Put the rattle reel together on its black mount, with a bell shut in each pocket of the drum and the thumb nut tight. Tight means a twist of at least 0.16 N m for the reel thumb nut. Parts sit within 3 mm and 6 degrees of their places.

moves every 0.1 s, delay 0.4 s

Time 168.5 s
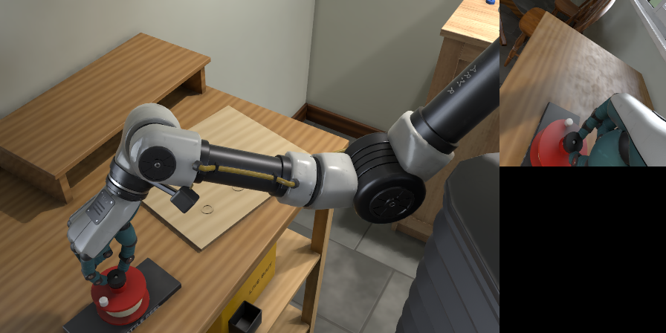C543 R449656368500600501421500438009t514529624i515562625m507545563r490543556l478541551e545620381

R502499496500514500500
Ri501494499
R502498495
hold
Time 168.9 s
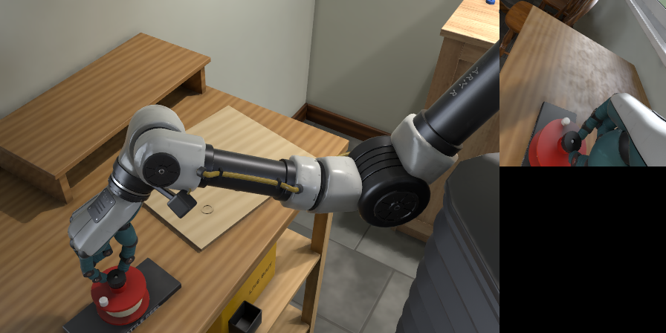C543 R449656369500600500414500449007t515530624i516560624m507545563r490543556l478541551e547621379

hold
R501498499500500500500t505508498i500496499
Rt502503499i500499499
Rt500499500i500501500
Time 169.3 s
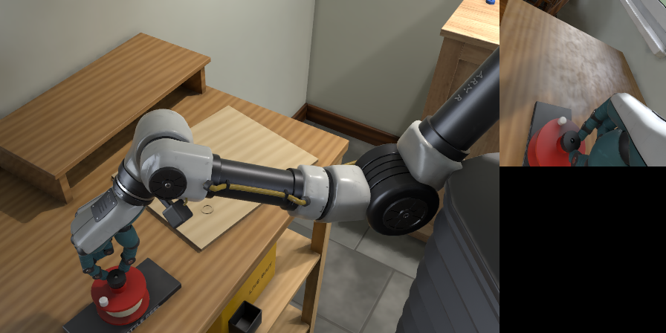C543 R449656369500600501410500457006t515531624i516559625m507545563r490543556l478541551e548622378

Rt499496500i500504500
Rt500494500i500505500
Rt500492500i499510500m500501503r500499502l501498502
Rt500493501i499508501m500500505r500498506l500498505
Rt500497501m499499508r500498504l500499504
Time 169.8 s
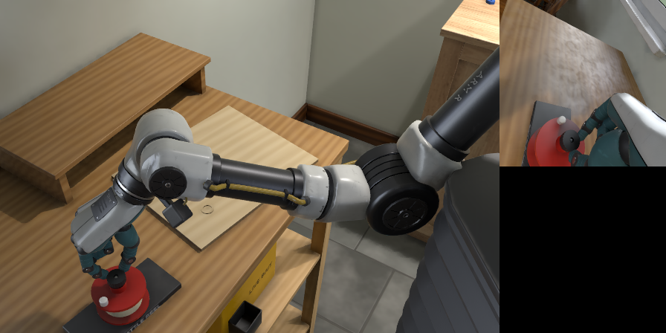C543 R449656369500600501410500457008t515530624i516560624m507545563r490543556l478541551e548622378

Rm499498508r500499507l500499503
Rm500498505r500499505l500500502
Rt500501500m500499503r500499505
Rm500500502r500500502l501500502
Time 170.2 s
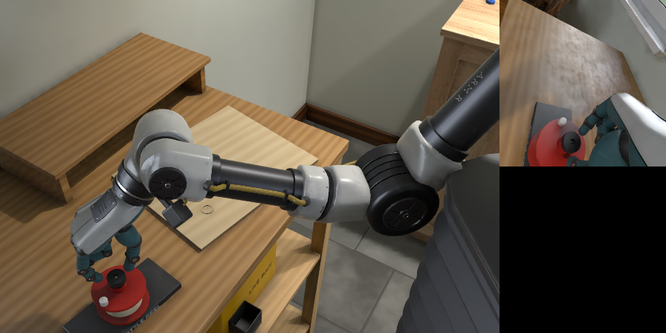C543 R449656369500600501410500457021t515522624i515570625m507545568r490541560l478539555e548622378

Rr500500501
Rl501500502
Rl500500502
R502498499500496500500
R503499499500486500500
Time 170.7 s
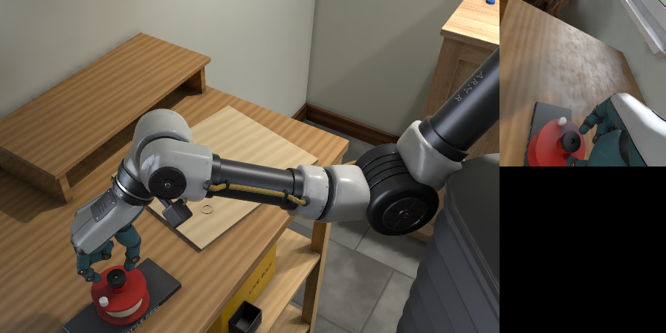C543 R449656369500600501410500457019t515523625i515571625m506543574r490540566l479539558e548622378

R504498499500478500500
R504498500500475500500
R504498500500473500500
R503499500500470500500
R503498500500468500500
